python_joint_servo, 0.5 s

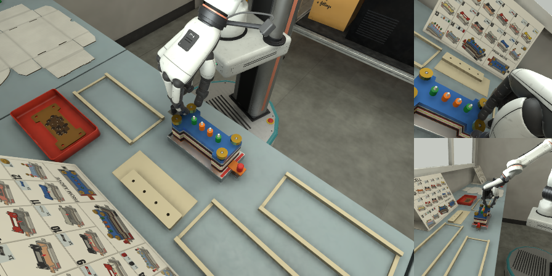R joints -54 0 120 -53 46 61, 434 376 100, -1 1 -100, 99 15 0, 8, tips 21 46 176, 22 88 177, 9 62 94, -14 58 83, -30 58 75. Torso joints 428. Base. Camera 633 753 561, -32 -48 -82, -85 53 2
arm.servo_j([-0.934, -0.004, 2.094, -0.925, 0.806, 1.059])
arm.gripper.move(0.008)
arm.move_thumb(0.021, 0.046, 0.176)
arm.move_index(0.022, 0.088, 0.177)
arm.move_middle(0.009, 0.062, 0.094)
arm.move_ring(-0.014, 0.058, 0.083)
arm.move_little(-0.030, 0.058, 0.075)
torso.move(0.428)
base.move(0.000, 0.000, 0.000)

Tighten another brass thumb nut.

arm.servo_j([-1.042, 0.295, 1.724, -1.123, 1.636, 1.559])
arm.gripper.move(0.000)
arm.move_thumb(0.024, 0.070, 0.168)
arm.move_index(0.026, 0.065, 0.169)
arm.move_middle(0.009, 0.065, 0.088)
arm.move_ring(-0.015, 0.061, 0.079)
arm.move_little(-0.030, 0.059, 0.072)
